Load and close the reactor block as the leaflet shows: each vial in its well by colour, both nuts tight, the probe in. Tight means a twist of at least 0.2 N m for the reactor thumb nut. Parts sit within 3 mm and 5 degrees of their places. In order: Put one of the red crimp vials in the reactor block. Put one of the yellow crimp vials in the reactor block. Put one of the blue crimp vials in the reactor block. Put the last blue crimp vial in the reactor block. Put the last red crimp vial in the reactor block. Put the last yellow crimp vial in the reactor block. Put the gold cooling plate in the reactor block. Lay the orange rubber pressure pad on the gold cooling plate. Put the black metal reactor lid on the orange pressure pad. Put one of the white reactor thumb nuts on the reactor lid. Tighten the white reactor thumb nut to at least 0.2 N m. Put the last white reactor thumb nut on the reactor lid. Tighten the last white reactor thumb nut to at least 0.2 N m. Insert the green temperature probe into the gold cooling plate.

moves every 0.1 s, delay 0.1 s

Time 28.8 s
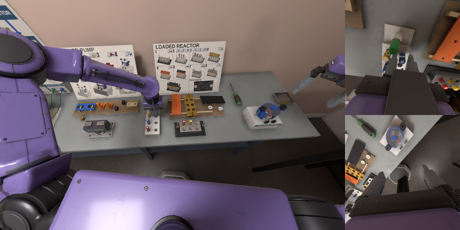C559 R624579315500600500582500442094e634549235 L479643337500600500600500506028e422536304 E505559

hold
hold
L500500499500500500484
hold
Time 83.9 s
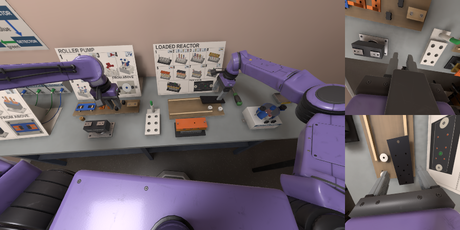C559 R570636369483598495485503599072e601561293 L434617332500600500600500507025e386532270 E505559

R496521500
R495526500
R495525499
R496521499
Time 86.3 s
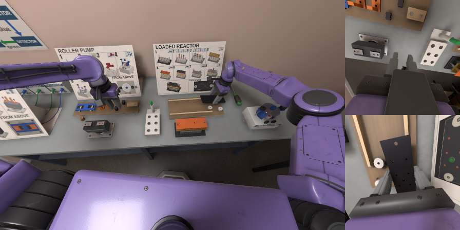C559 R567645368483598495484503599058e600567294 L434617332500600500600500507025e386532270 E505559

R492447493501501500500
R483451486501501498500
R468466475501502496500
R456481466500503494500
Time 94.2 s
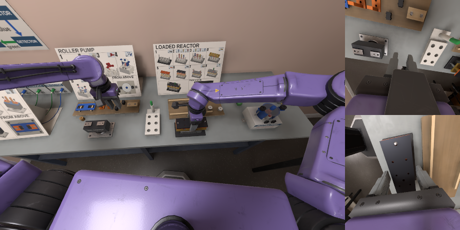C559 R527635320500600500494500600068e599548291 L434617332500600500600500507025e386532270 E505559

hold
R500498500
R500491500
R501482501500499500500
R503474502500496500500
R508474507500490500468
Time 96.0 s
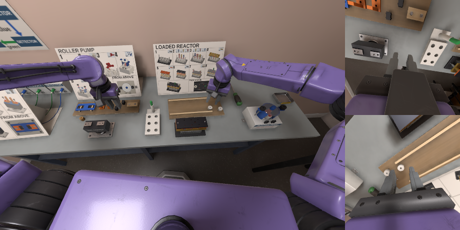C559 R558629350500600500404500528036e606548286 L434617332500600500600500507025e386532270 E505559

R505530505
R501520502
hold
hold
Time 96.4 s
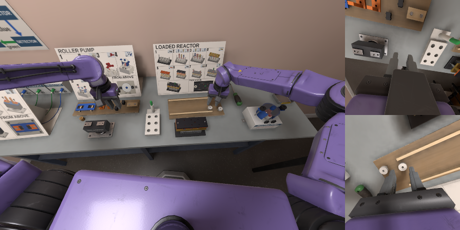C559 R561640353500600499401500515036e605554289 L434617332500600500600500507025e386532270 E505559

hold
R500508500
R500516500
R500522500
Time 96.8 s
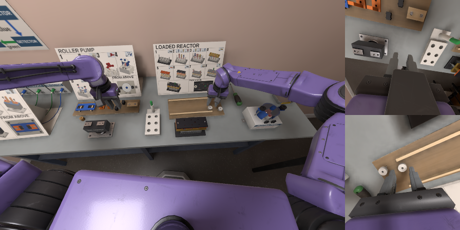C558 R561641353500600500401500515036e605555289 L434617332500600500600500507025e386532270 E505559

R500521500
R500517500501500500500
R500513499
R500508499
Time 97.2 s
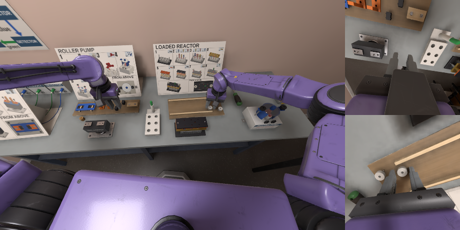C559 R561648353500600500401500515036e604558290 L434617332500600500600500507025e386532270 E505559

hold
R500501500
hold
R500499500500500500484
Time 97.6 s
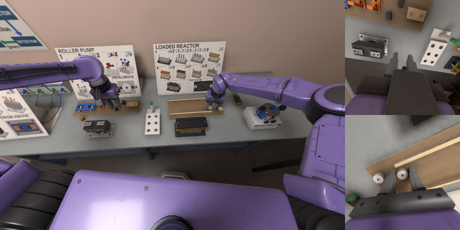C559 R561650353500600500401500515036e604559291 L434617332500600500600500507025e386532270 E505559

hold
R500500500
hold
R500500500500500500494
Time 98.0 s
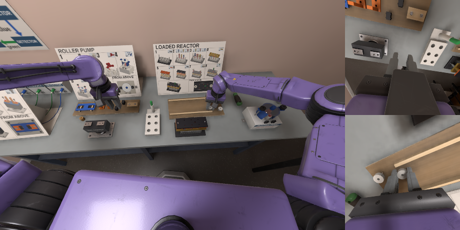C559 R561650353500600500401500515025e604559291 L434617332500600500600500507025e386532270 E505559

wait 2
R500493500
R500483500
R500466500
R499452499
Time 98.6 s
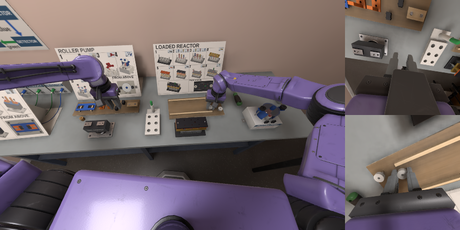C559 R561647353500600501401500515025e605556289 L434617332500600500600500507025e386532270 E505559

R495443496500498500500
R488443491499495500500
R475454482499488500500
R460469473499482500500
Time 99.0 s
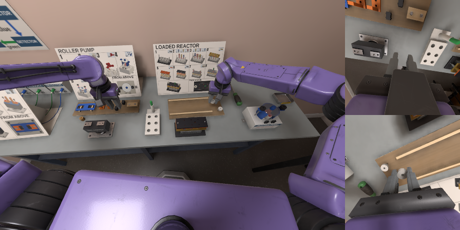C558 R559628352500600501401500512025e606547286 L434617332500600500600500507025e386532270 E505559

R447484464499477499500
R440493459500474499500
R437497457500472500500
R437498456500472501500
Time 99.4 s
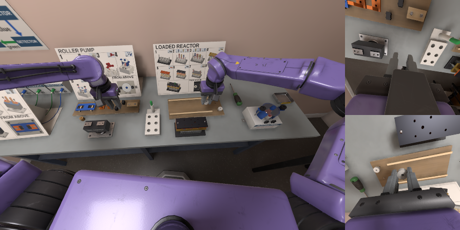C559 R541622340501600501401501485025e601542287 L434617332500600500600500507025e386532270 E505559

R439498458499473501500
R442499460499475500500
R450499465499478500500
R459500472500482500500
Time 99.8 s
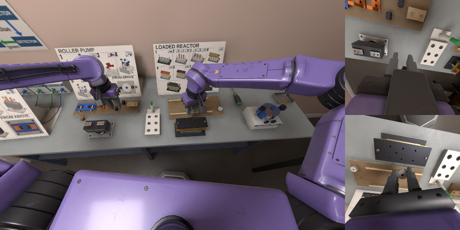C558 R523621327500600500409501458025e593540291 L434617332500600500600500507025e386532270 E505559

R472499480500487501500
R482500487500492501500
R491499493500496501500
hold
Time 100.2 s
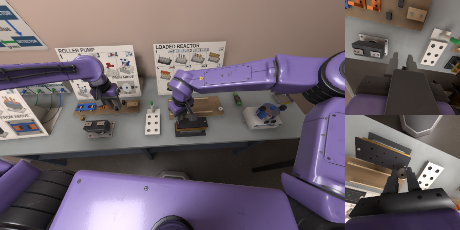C559 R511621319500600500419501442025e586540293 L434617332500600500600500507025e386532270 E505559

hold
R500500500
hold
R501501500
R500505501
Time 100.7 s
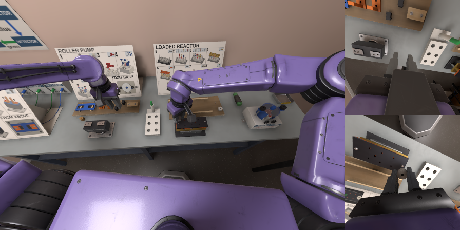C559 R510621318500600501419500441025e586540293 L434617332500600500600500507025e386532270 E505559

R500510501
R499516501
R500519501
R500518500
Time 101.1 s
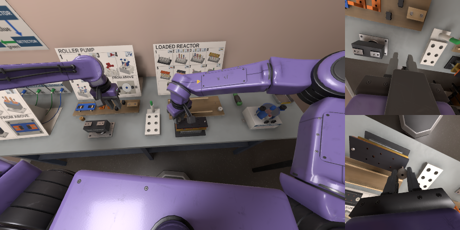C559 R510626318500600500419500441025e585542295 L434617332500600500600500507025e386532270 E505559

R500514500
R500508500
hold
hold
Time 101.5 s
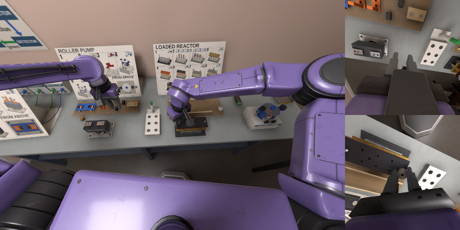C559 R510630319500600501419500441025e584544296 L434617332500600500600500507025e386532270 E505559

hold
R500500500
R500501500
R500502500
R500503500
R500504500
R500504500
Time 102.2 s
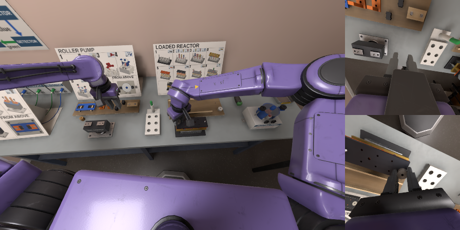C559 R510631319500600500419500441025e584544296 L434617332500600500600500507025e386532270 E505559

R500504500
R500500500
hold
hold
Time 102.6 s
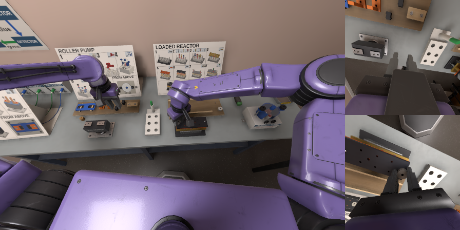C558 R510631319500600500419500441025e584544296 L434617332500600500600500507025e386532270 E505559

hold
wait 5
R500500500499512500500
R500500500499526500500
R500500500499546500500
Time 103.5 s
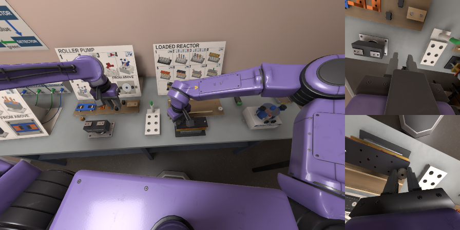C559 R510631319500600500418500443025e584544296 L434617332500600500600500507025e386532270 E505559

R500500500500560500500
R500500500500569500500
R500500500500572500500
R500500500500573500500
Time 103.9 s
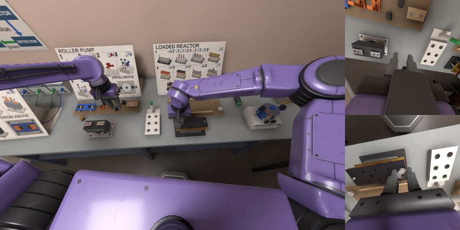C559 R510631319500600500401500513025e585546296 L434617332500600500600500507025e386532270 E505559

R500500500500573500500
R500500500500573500500
R500500500500573500500
R500500500500573500500
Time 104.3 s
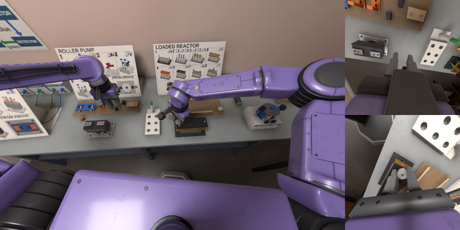C558 R510631319500600500438500578025e585547297 L434617332500600500600500507025e386532270 E505559

R499500500500573500500
R499500500500573500500
R499500500499573500500
R499500500499573500500
